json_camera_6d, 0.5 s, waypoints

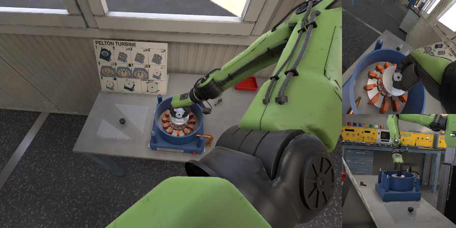R 38 3 680, 0 54 84, -98 -18 12, 25, tips 16 26 124, 25 65 126, 6 67 125, -10 43 56. Base. Head -37 57. Camera 728, 0 -54 -84
{"arm": {"position": [0.038, 0.003, 0.680], "rotation": [-0.220, 0.822, -0.526, -0.975, -0.184, 0.120], "gripper": 0.025, "thumb": [0.016, 0.026, 0.124], "index": [0.025, 0.065, 0.126], "middle": [0.006, 0.067, 0.125], "ring": [-0.010, 0.043, 0.056]}, "base": [0.000, 0.000, 0.000], "head": [-0.651, 1.000]}

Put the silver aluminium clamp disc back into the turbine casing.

{"arm": {"position": [0.037, 0.008, 0.688], "rotation": [-0.220, 0.821, -0.526, -0.975, -0.185, 0.121], "gripper": 0.010, "thumb": [0.017, 0.047, 0.118], "index": [0.023, 0.054, 0.122], "middle": [0.006, 0.057, 0.121], "ring": [-0.010, 0.043, 0.056]}, "base": [0.000, 0.000, 0.000], "head": [-0.650, 1.000]}
